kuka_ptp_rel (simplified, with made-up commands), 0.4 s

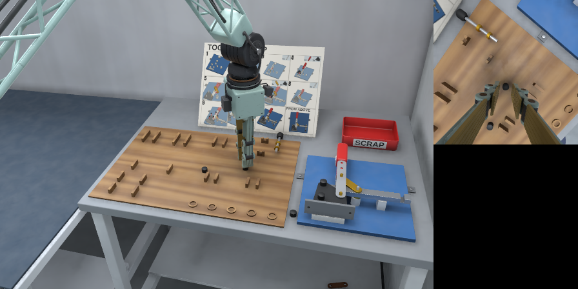R joints 60 50 94 0 36 33, 449 -724 49, 0 0 -100, -100 4 0, 30. Torso joints 154. Base. Camera -472 -406 744, 81 -20 -55, -28 -96 -6

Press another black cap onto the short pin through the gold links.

PTP_REL {A1 -0.02, A2 0.87, A3 0.15, A4 0.01, A5 -1.01, A6 0.02}
